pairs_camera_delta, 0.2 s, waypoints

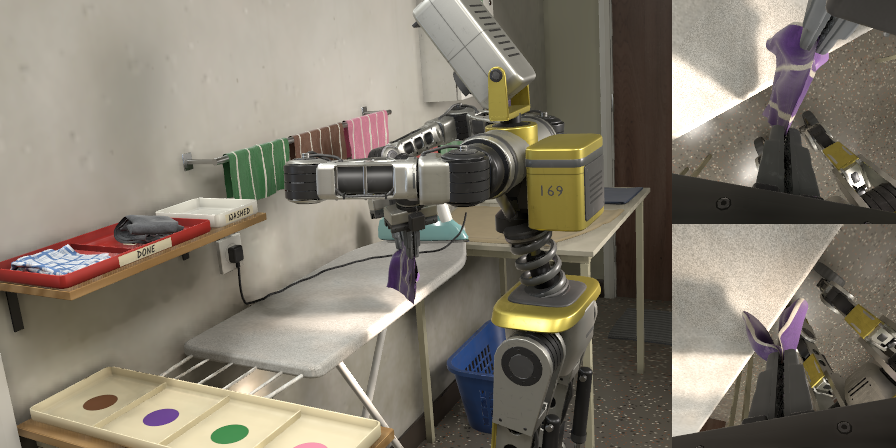R 158 48 1845, 21 98 4, 95 -21 21, 3. L 176 64 1754, 9 88 47, 95 -23 23, 3. Base. Camera 1513, -10 -97 -24

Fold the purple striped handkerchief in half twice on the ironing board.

R: position x=+6 y=+8 z=+2 rotation rx=+0.7 ry=+0.6 rz=-2.7 grip=+3 | L: position x=+6 y=+12 z=+3 rotation rx=+0.3 ry=+0.6 rz=-2.4 grip=-3 | base forward=-1 left=+0 turn_left=+0.0
